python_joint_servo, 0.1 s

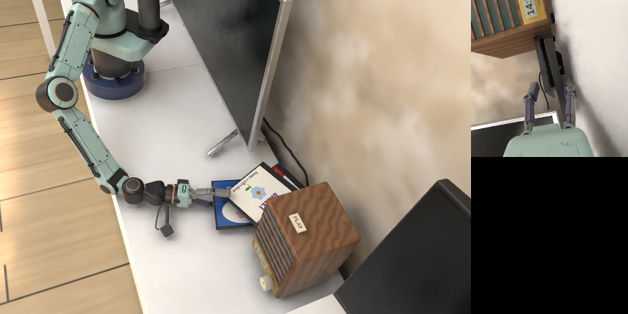R joints -9 103 43 70 -47 26 0, 248 444 37, -37 93 -3, 3 -2 -100, 40. Camera 722 574 850, -59 -15 -80, -39 92 12
arm.servo_j([-0.151, 1.799, 0.756, 1.230, -0.822, 0.455, -0.006])
arm.gripper.move(0.040)

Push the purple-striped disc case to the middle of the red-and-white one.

arm.servo_j([-0.133, 1.811, 0.770, 1.155, -0.837, 0.550, 0.039])
arm.gripper.move(0.032)
